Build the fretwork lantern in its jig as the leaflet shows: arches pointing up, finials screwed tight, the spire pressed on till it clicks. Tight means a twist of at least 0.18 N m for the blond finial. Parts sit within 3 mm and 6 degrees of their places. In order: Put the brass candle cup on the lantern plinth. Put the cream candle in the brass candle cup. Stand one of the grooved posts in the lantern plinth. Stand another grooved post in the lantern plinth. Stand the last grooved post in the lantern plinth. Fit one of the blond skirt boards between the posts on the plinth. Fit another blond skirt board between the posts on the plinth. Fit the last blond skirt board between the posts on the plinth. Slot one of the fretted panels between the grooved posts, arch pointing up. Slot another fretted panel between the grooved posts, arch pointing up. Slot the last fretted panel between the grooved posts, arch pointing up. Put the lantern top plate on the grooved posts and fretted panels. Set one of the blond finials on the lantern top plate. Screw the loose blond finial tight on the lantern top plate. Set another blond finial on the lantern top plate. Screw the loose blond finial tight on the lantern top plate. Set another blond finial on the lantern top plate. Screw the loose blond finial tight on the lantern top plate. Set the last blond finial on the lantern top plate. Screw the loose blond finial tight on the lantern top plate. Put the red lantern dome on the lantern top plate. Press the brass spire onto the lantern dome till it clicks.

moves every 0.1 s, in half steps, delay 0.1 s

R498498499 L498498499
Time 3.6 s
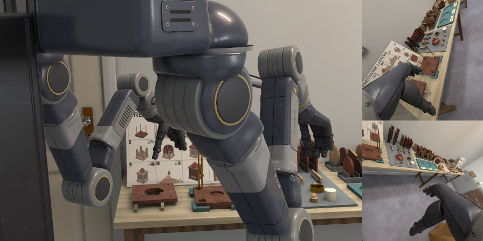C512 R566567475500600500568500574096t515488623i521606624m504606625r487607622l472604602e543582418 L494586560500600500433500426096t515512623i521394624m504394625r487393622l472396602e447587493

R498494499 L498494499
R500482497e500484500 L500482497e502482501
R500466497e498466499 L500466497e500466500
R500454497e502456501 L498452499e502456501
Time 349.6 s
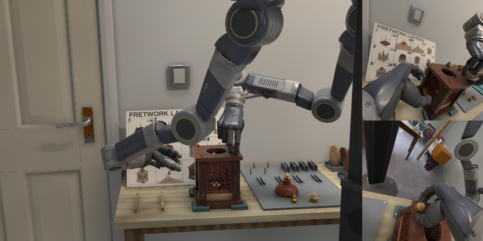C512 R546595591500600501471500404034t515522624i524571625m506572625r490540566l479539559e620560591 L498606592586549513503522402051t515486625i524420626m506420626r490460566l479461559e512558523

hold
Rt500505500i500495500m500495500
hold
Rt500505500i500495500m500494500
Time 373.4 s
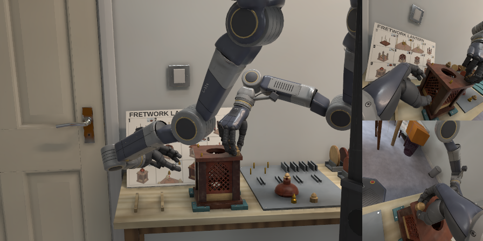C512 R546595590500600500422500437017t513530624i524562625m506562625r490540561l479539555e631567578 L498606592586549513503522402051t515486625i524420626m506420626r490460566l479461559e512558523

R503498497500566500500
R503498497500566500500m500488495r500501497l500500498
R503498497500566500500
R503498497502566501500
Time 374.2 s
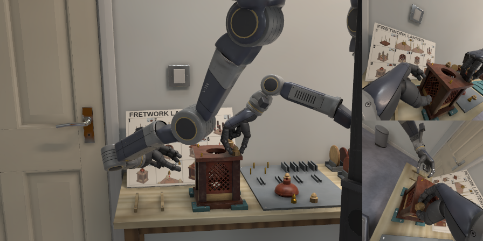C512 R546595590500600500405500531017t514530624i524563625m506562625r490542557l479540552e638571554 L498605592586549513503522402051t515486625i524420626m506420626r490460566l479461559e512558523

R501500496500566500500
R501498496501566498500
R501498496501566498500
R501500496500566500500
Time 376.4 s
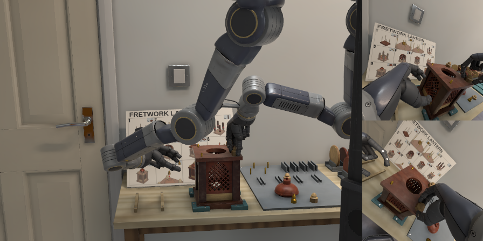C512 R546595590501600499462501593025t514526624i524567625m505566625r490542556l477541551e633570565 L498606592586549514503522402051t515486625i524420626m506420626r490460566l479461559e511558523

R501498498502408501500t501498500m501504500r500499507l501498504
R503500500502408504500r500499506l501499505
R503500500500408503500
R503498500502408501500r500500502l501500503
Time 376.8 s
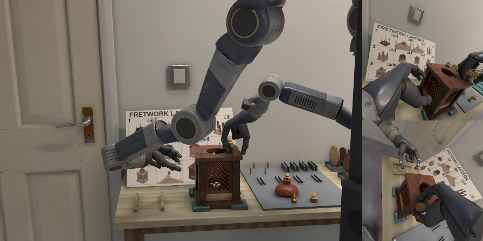C512 R546595590500600500412501547033t515522624i524571625m506571625r490540563l478539556e638571554 L498605592586549514503522402051t515486625i524420626m506420626r490460566l479461559e511558523

R502500501502402501500r500500502l500500502
R503500500499394502500r500500502l500500502
R503500500497390500500e476484616
R503500500498390499500
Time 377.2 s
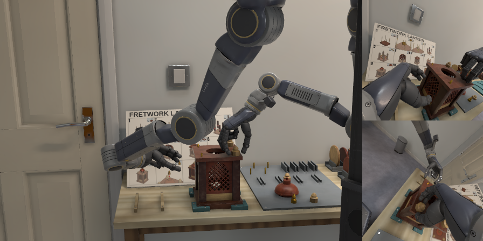C512 R546595590500600501404500474033t515523624i524571625m506571625r490540565l478539559e634569570 L498605592586549514503522402051t515486625i524420626m506420626r490460566l479461559e511558523

R504500498498390499500
R503498497498392499500
R504498498500412500500
R504496498500438500500
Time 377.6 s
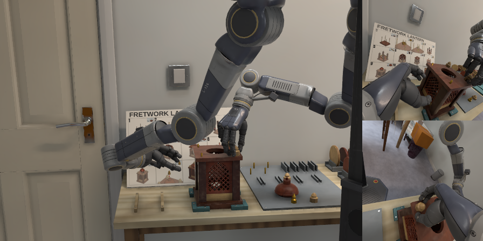C512 R546595590500600500452500413033t515523624i524571625m506571625r490540566l478539559e624560592 L498606593586549513503522402051t515486625i524420626m506420626r490460566l479461559e512558523

R504498498498466499500
hold
hold
hold
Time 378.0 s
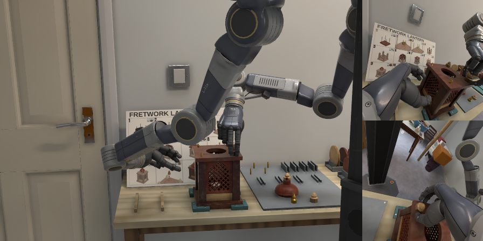C512 R546595590500600500471500404033t515523624i524571625m506571625r490540566l478539559e621558595 L498606592586549513503522402051t515486625i524420626m506420626r490460566l479461559e512558523

Rt500504500i500495500m500495500
hold
Rt500504500i500495500m500495500
R503500497t500504500i500494500m500495500
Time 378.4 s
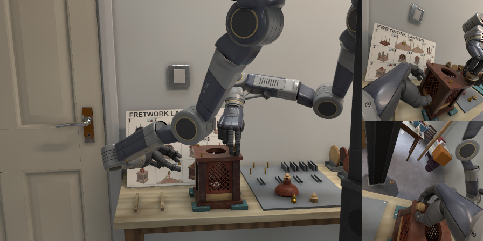C512 R546595590500600500471500404026t515526624i524567625m506567625r490540566l478539559e621558595 L498606592586549513503522402051t515486625i524420626m506420626r490460566l479461559e512558523

Ri500495500m500495500
R501498498500504500500t500499500i500494500m500495500
R503498500500522500500m500500499
R503498500502542501500t501510498i499496499m500495498r500500499l500500499
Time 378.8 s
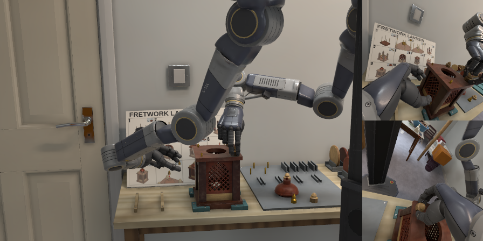C512 R546595590500600500468500405021t515526624i524562626m506563626r490540566l478539559e623559594 L498606592586549513503522402051t515486625i524420626m506420626r490460566l479461559e512558523

R502500501502556501500t502520495i498492497m500491496r500500497l501500497
R502500501500562500500i498492496m499490496
R502498501500564500500t501517495r500500497l501501497
R502498501500566500500t501516495i498491497r500500497l501501498
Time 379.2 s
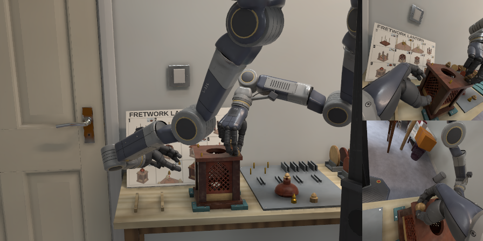C512 R546595590500600500432500427017t516530624i524561625m506564625r490540563l479539557e630566583 L498605592586549513503522402051t515486625i524420626m506420626r490460566l479461559e512558523

R502498501502566501500m500490496l500500498
R502498501502566501500r500500497l500500498
R502498501500566500500
R503498500500566500500t500518494i498490496m500489495r500501497l500501498
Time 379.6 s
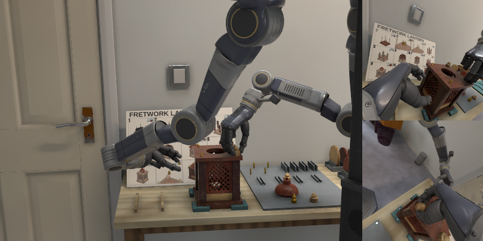C512 R546595590500600500405500469017t516530624i524561625m506563625r490540560l479540554e635570567 L498605592586549514503522402051t515486625i524420626m506420626r490460566l479461559e511558523

R503498500500566500500l500501498
R502498501500566500500r500501498
R502498501503566500500r500501499l500501499
R504498501503566500500
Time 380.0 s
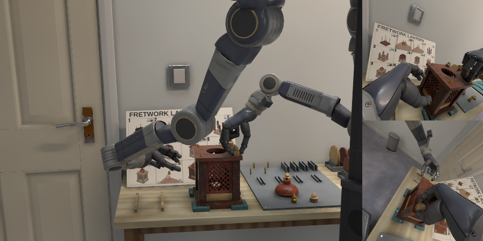C512 R546595590500600499402500518017t515529624i524561625m507563625r490541557l478541552e638571556 L498606592586549514503522402051t515486625i524420626m506420626r490460566l479461559e511558523

R504498501500566500500
R504498501500566500500i499491497r499501499
R504498501500566500500t503521493i499490497m499487495
R504498501500568500500i498490497r500501499
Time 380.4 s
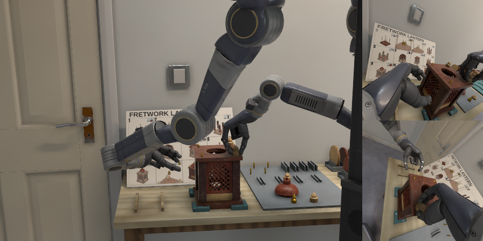C512 R546595590500600500422500562017t513530624i524560625m507564625r490542556l478542551e638571556 L498606592586549514503522402051t515486625i524420626m506420626r490460566l479461559e511558523

R506498500500568500500t505522492m499486494r500501499
R504498501500564500500t507523492i497490496m499485494
R504496501500548500500e462492554
R507496501501532498500t508522492
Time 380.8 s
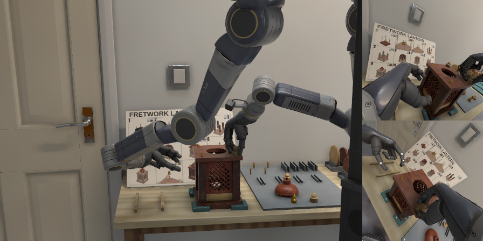C512 R545595590499600500459500591016t511530624i525560625m506564626r490543556l478542551e631570566 L498606592586549514503522402051t515486625i524420626m506420626r490460566l479461559e512558523

R506500500500486500500t509523492
hold
R504498498
hold
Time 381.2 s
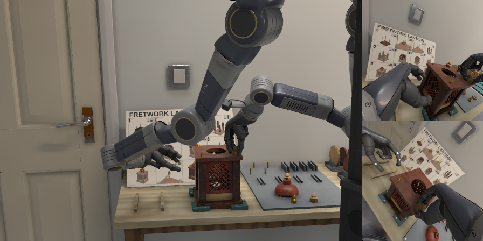C512 R546595590499600500456499590016t513530624i525560625m506563626r490543556l478542551e633570565 L498605592586549513503522402051t515486625i524420626m506420626r490460566l479461559e512558523

hold
R506498500498512499500t508529488i497486495m500484492e489500504
R506498500498524499500t509530487i497485494m500483491
R506498500498530499500t509530487i496485494
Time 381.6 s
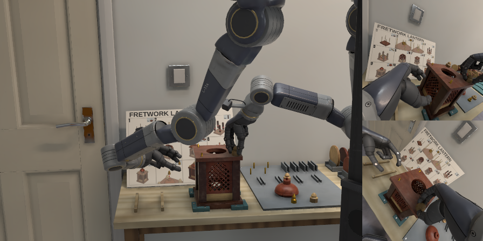C512 R546595590500600500461500592016t512531624i525560625m506563626r490543556l478542551e631570566 L498606592586549514503522402051t515486625i524420626m506420626r490460566l479461559e512558523

R506498500500532500500t510530487m499481491
R504498501500532500500
R506498500500530500500
R506498500498530499500
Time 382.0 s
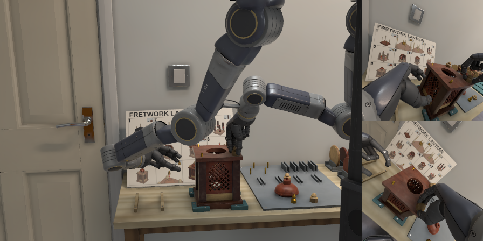C512 R546595590500600500482500598016t512531623i524560625m506564625r490543556l478542551e625569571 L498606592586549514503522402051t515486625i524420626m506420626r490460566l479461559e512558523

R506498500498530499500t512530487
R506498500500520500500
hold
Rt514531487m499481490
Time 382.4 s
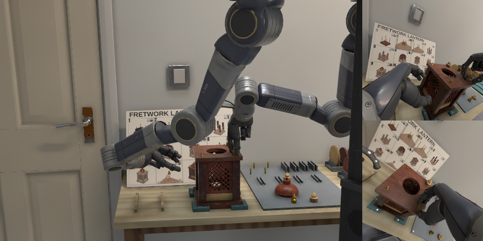C512 R545595590500600500498500600016t511531623i524560625m506564626r490543556l478542551e621568572 L498606592586549513503522402051t515486625i524420626m506420626r490460566l479461559e512558523

R507498498498502499500
hold
R506498500
R504498498500500500500t515531486m498480490
hold
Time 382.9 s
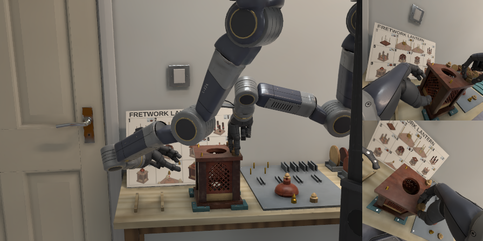C512 R545595590500600500498500600016t511531623i524560625m507564625r490543556l478542551e621568573 L498606592586549513503522402051t515486625i524420626m506420626r490460566l479461559e512558523

hold
hold
R503498500500500500500
Rt515531486i496484494m500482491
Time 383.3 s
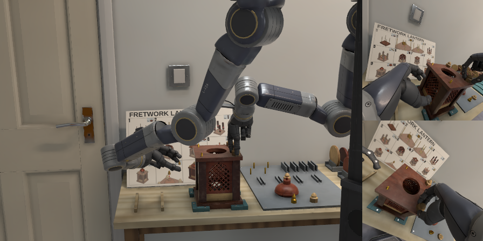C512 R545595590500600500497500600016t512531623i524560625m505563625r490543556l478542551e621568572 L498606592586549513503522402051t515486625i524420626m506420626r490460566l479461559e512558523

hold
hold
Rt514529488i497484494
Rt507515496i499492498m501492497
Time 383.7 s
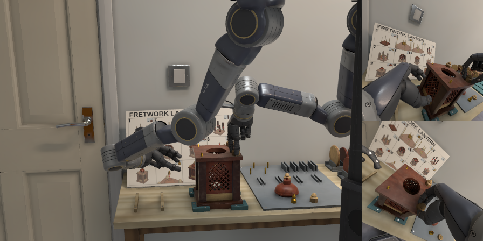C512 R545595590500600500496500600016t513530624i524560625m503563625r490543556l478542551e621568572 L498606592586549514503522402051t515486625i524420626m506420626r490460566l479461559e512558523

Rt499500500i500501500m500501500
Rt500499500i500502500m500502500
Rt501498500i499503500m500503500
Rt501497500i499504500m500503500
Rt501493500i500509500m501507500r500499502l500499502
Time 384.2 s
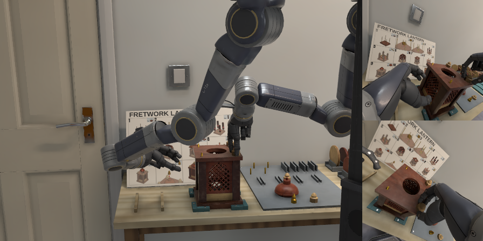C512 R545595590500600500497500600023t513527624i523564626m503566625r490543556l478542551e621568573 L498606592586549514503522402051t515486625i524420626m506420626r490460566l479461559e512558523

Rt502494500i500509499m502505500r500499504l501498503
Rt502496500i500505500m502503500r500497505l501498505
Rt501499500i500501500r500499506l500500504
Rm501500500r500500504l500500503
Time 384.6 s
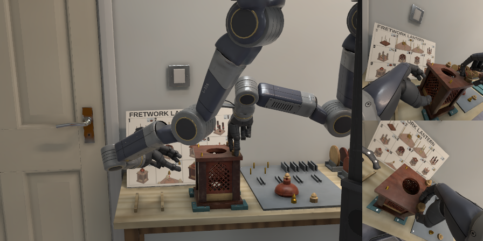C512 R545595590500600500498500600035t515522624i524572625m505571625r490540562l478540556e621568573 L498606592586549513503522402051t515486625i524420626m506420626r490460566l479461559e512558523

Rt500501500i500499500m501500500r500501503
Rr500500502l500500502
R504486498500502500500r500500502
R507464498498504499500
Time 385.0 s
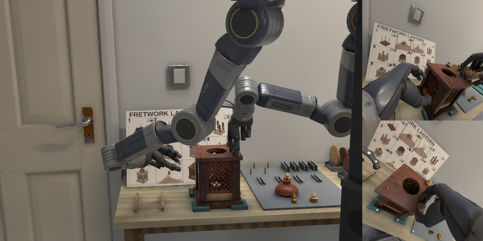C512 R546594590500600500498500600034t515522624i524571625m506571625r490541565l478540558e620568573 L498606592586549513503522402051t515486625i524420626m506420626r490460566l479461559e512558523

R510458503r500500501l501499501
R517468511499502502500
R534492528500504500500
R553516545500506500500
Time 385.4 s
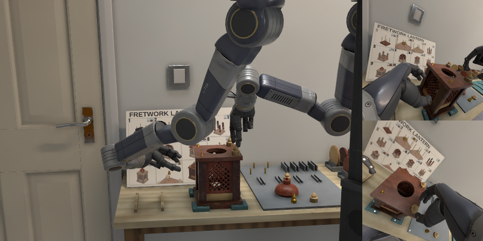C512 R549588593500600499501501600033t515522624i524571625m506571625r490541566l479539559e621568573 L498606592586549514503522402051t515486625i524420626m506420626r490460566l479461559e512558523

R567532557500508500500
R573540559500510500500
R573542562502510501500
R569542567502510501500
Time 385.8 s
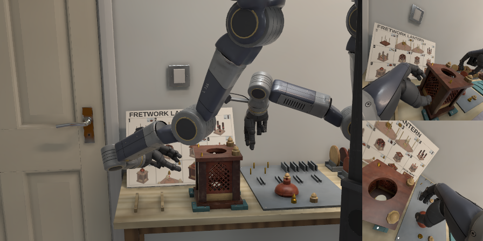C512 R564596606500600499507501600033t515522624i524571625m506571625r490541566l479539559e635571561 L498605592586549513503522402051t515486625i524420626m506420626r490460566l479461559e512558523

R568542565501510498500
R566544564501510498500
R569546564502508501500
R572546563502508501500
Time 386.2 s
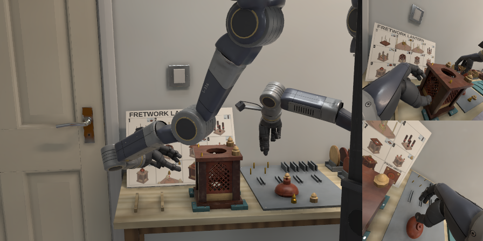C512 R578606621500600499514501599033t515522624i524571625m506571625r490541566l479539559e639571550 L498606592586549514503522402051t515486625i524420626m506420626r490460566l479461559e512558523

R571546562503510500500
R568544562503510500500
R567548560500510500500
R566554555500508500500
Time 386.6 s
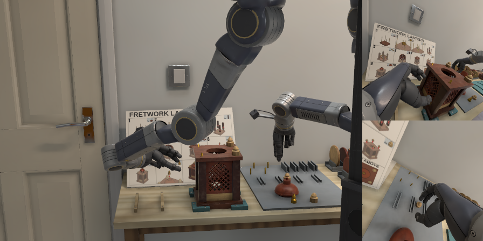C512 R593617634500600499521501598033t515522624i524571625m506571625r490541566l479539559e638571547 L498605592586549514503522402051t515486625i524420626m506420626r490460566l479461559e512558523

R553556542502506501500
R535554524502504501500
R519538511
hold
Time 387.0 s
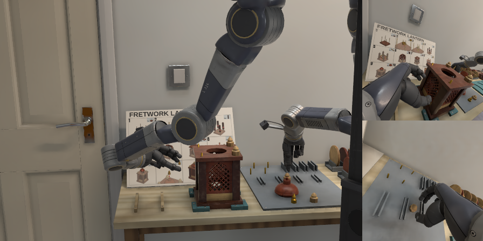C512 R602628641499600499524501597033t515522624i524571625m506571625r490541566l479539559e637571548 L498605593586549513503522402051t515486625i524420626m506420626r490460566l479461559e512558523

hold
hold
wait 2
R501500498t500498500i500501500m500501500
R498504499501496498500t500497500i500503500m500503500
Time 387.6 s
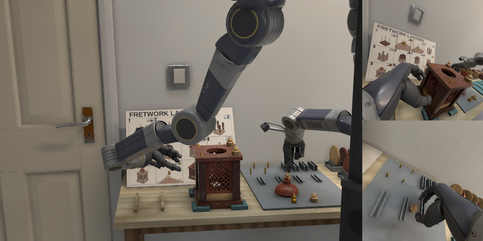C512 R602628641500600499524501597033t515522624i524571625m506571625r490541566l479539559e637571548 L498606592586549513503522402051t515486625i524420626m506420626r490460566l479461559e512558523

R497508500501488498500
R496512499500478500500
R497516500502474501500
R497524500502476501500
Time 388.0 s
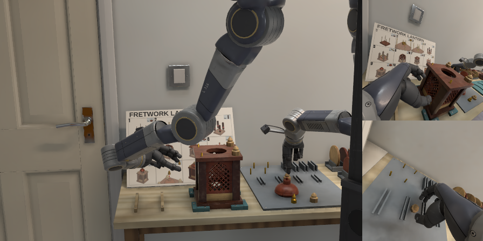C512 R601630641500600500513500599039t515520624i524574625m506574625r490541566l479539559e637571546 L498606592586549513503522402051t515486625i524420626m506420626r490460566l479461559e512558523

R498528499500482500500
R500528497500490500500
R501526498
R501516498
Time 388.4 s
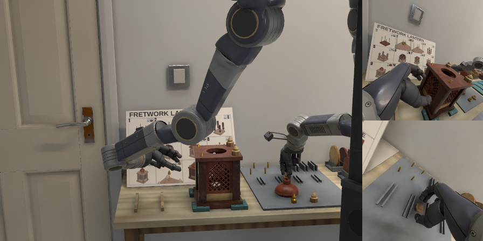C512 R600636641500600500501500600039t515520624i524574625m506574625r490541566l479539559e637571546 L498605592586549513503522402051t515486625i524420626m506420626r490460566l479461559e512558523

hold
hold
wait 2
Rt500505500i500495500m500495500
hold
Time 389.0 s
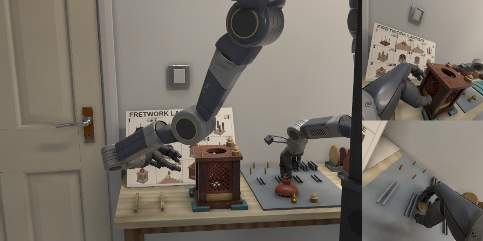C512 R600638641500600500501500600039t515520624i524574625m506574625r490541566l479539559e637571547 L498605592586549513503522402051t515486625i524420626m506420626r490460566l479461559e512558523

Ri500495500m500495500
Rt500503500i500495500m500495500
Rt500503500i500495500m500495500
Rt500503500i500495500m500495500
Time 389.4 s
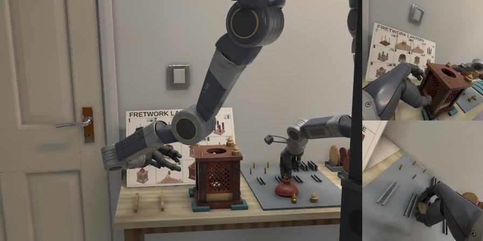C512 R600638641500600500501500600026t515525624i524567625m506567625r490541566l479539559e637571547 L498605592586549513503522402051t515486625i524420626m506420626r490460566l479461559e512558523

Rt500503500i500495500m500495500
Rt500504500i500495500m500495500
Rt500499500i500494500m500500499
Rt500504499i500498499m500498499
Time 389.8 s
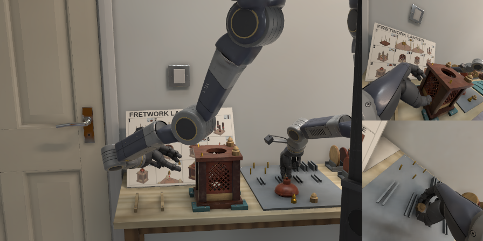C512 R600638641500600500501500600020t515526625i524562626m506563626r490541566l479539559e637571547 L498605592586549513503522402051t515486625i524420626m506420626r490460566l479461559e512558523

Rt501512497i499496498m500494497r500500498l500500498
Rt502519495i499494497m500491497r500500497
Rt501515496i499495498m500493497l501500497
Ri499494498r500500497
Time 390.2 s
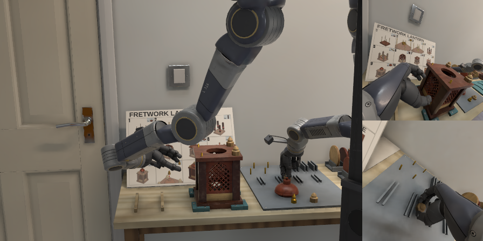C512 R600638641500600500501500600018t515528624i524560625m506563625r490541564l479539558e637571547 L498605592586549513503522402051t515486625i524420626m506420626r490460566l479461559e512558523

R501484498m499492497r500500497l501501497
R500454500
R493428499500496500500t501514496r500500497l500500498
R481412497500492500500t501515496l500500498
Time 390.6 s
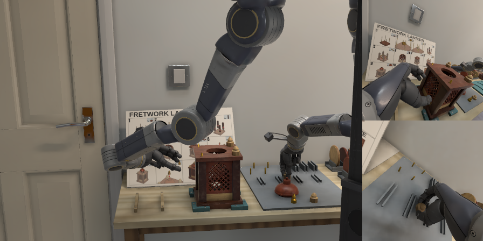C512 R600631641500600500501500600018t515528624i524561625m506563625r490540561l479540554e637570545 L498606593586549513503522402051t515486625i524420626m506420626r490460566l479461559e512558523

R463408497500486500500t501516496i498493498m500491497r500501497l500500498
R443414499500480500500t501518495i498492498l500501498
R425428499500474500500t501519494i498491497m500489496
R412444499500468500500r500501498l500501499
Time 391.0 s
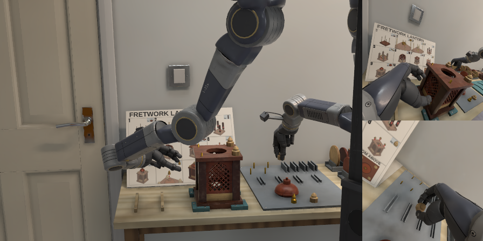C512 R590612641500600501489499599018t515529624i523561625m506563626r490541557l479540552e637571551 L498605592586549513503522402051t515486625i524420626m506420626r490460566l479461559e512558523

R406456497498466499500l500501499
R401462493497466500500r499501499
R401462487499464502500e483494570
R403462478502464501500e481490565
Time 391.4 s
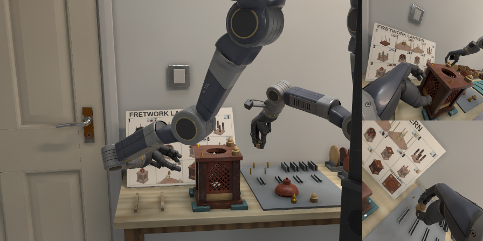C512 R568603640501600500464500593017t515529624i523560625m506562626r490542556l478541551e633570565 L498606593586549513503522402051t515486625i524420626m506420626r490460566l479461559e512558523

R408464472502466501500
R408464467499466502500t500516495i499493498m500491496r500501500
R410464461499466502500t500514496i499494498m500492497
R411462456499468502500t500516495i499493498m500491496
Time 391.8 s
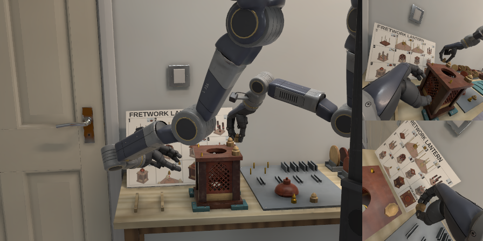C512 R548595634501600500441500581018t515529624i523560625m506563626r490543556l478541551e627567577 L498605592586549513503522402051t515486625i524420626m506420626r490460566l479461559e512558523

R414464451499468502500t500517495m500490496
R416466445499468502500t501518494i499492497
R420476446502470501500t501519494i499491497
R425488452502472501500m499489495
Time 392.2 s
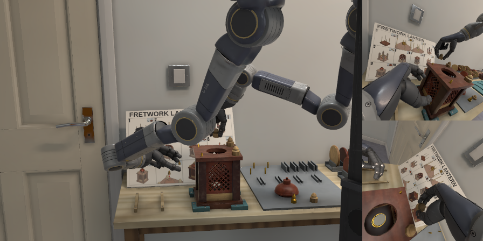C512 R528588623501600500423501564017t515529624i524560625m506563626r490543556l478541551e618563585 L498606593586549513503522402051t515486625i524420626m506420626r490460566l479461559e512558523

R442502464499478502500i498492497
R467518477499488502500
R488522490
R500512497500498503500
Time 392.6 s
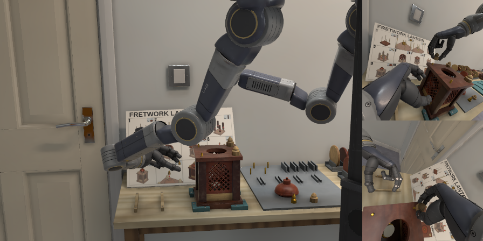C512 R517590616501600500415501553017t515529624i524560625m506562625r490543556l478541551e613561587 L498606592586549513503522402051t515486625i524420626m506420626r490460566l479461559e512558523

hold
R504498498500500500500
R503498500
hold
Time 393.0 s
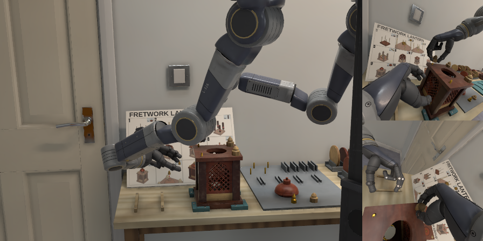C512 R517591616500600500415500553017t515529624i524560625m506562625r490543556l478541551e613561587 L498606592586549513503522402051t515486625i524420626m506420626r490460566l479461559e512558523

hold
hold
hold
R501502498
R500506497502500501500
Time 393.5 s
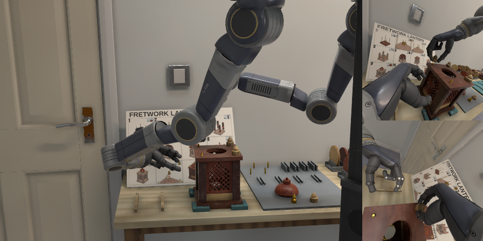C512 R517591616500600500415500553017t515529624i524560625m506562625r490543556l478541551e613561587 L498606592586549513503522402051t515486625i524420626m506420626r490460566l479461559e512558523

R500510497
R501510498
R501510498
R503510500
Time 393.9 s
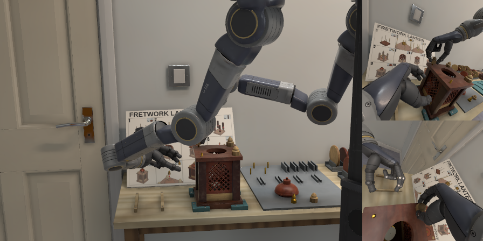C512 R516593616500600501415499553017t515528624i524560625m506562625r490543556l478541551e614561586 L498605592586549513503522402051t515486625i524420626m506420626r490460566l479461559e512558523

R503498500
hold
hold
hold
